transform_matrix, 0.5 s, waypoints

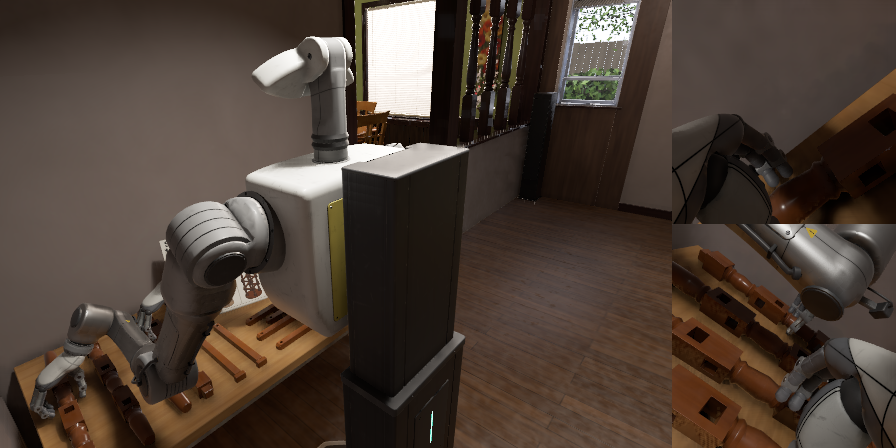R 634 173 684, 0 0 -100, 4 100 0, 55, tips 13 15 134, 25 86 135, 6 86 135, -11 87 131. L 628 451 625, 0 0 -100, -5 -100 0, 55, tips 13 -15 134, 25 -86 136, 6 -86 135, -11 -87 131. Base. Camera -430 486 1411, 65 -65 -39, -72 -69 -4
right matrix: -0.999 0.045 0.004 0.634 0.045 0.999 0.000 0.173 -0.004 0.001 -1.000 0.684; gripper: 0.055; thumb: 0.013 0.015 0.134; index: 0.025 0.086 0.135; middle: 0.006 0.086 0.135; ring: -0.011 0.087 0.131
left matrix: 0.999 -0.054 -0.003 0.628 -0.054 -0.999 0.001 0.451 -0.003 -0.001 -1.000 0.625; gripper: 0.055; thumb: 0.013 -0.015 0.134; index: 0.025 -0.086 0.136; middle: 0.006 -0.086 0.135; ring: -0.011 -0.087 0.131
base: 0.000 0.000 0.000

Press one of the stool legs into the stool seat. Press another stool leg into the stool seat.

right matrix: -0.999 0.043 0.003 0.632 0.043 0.999 0.000 0.173 -0.003 0.000 -1.000 0.648; thumb: 0.013 0.014 0.134; index: 0.024 0.086 0.135; middle: 0.006 0.087 0.135
left matrix: 0.998 -0.055 -0.003 0.631 -0.055 -0.998 0.002 0.452 -0.003 -0.002 -1.000 0.624; gripper: 0.037; thumb: 0.014 -0.022 0.134; index: 0.025 -0.075 0.136; middle: 0.006 -0.076 0.135; ring: -0.011 -0.077 0.131
